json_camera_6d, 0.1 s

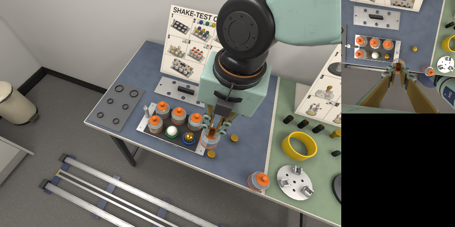R 127 47 538, 2 53 85, 92 32 -22, 15. Base. Camera 680, 0 -52 -86
{"arm": {"position": [0.127, 0.047, 0.538], "rotation": [0.387, -0.787, 0.480, 0.922, 0.320, -0.218], "gripper": 0.015}, "base": [0.000, 0.000, 0.000]}

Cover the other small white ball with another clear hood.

{"arm": {"position": [0.088, 0.028, 0.552], "rotation": [0.387, -0.789, 0.477, 0.922, 0.330, -0.202], "gripper": 0.009}, "base": [0.000, 0.000, 0.000]}
